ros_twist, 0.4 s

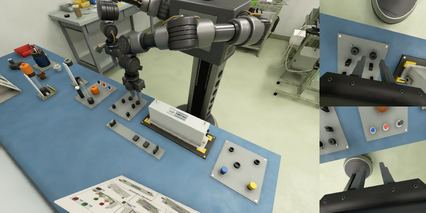R 451 -300 131, -1 0 -100, 16 -99 0, 38. L 516 -80 55, 0 0 -100, -15 99 0, 38. Base. Camera 854 445 623, -48 -49 -73, -68 73 -4

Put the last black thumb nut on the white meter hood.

right_twist: {linear: {x: 0.000, y: 0.000, z: 0.001}, angular: {x: -0.01, y: -0.02, z: 0.00}}
right_gripper: {position: 0.038}
left_twist: {linear: {x: 0.003, y: 0.005, z: -0.079}, angular: {x: -0.02, y: 0.01, z: 0.00}}
left_gripper: {position: 0.014}
cmd_vel: {linear: {x: 0.000, y: 0.000}, angular: {z: 0.000}}
